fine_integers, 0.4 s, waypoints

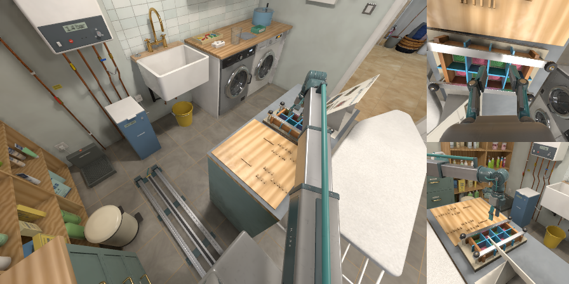R 808 395 999, 0 0 -100, -17 98 0, 42. Base. Camera 6 225 1613, 42 45 -79, 73 -68 0
80776,39485,99925,2727,-31289,8,4217,0,0,0

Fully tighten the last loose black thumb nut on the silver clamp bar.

81000,46662,99384,15431,-27380,-44,4220,-1,-4,0
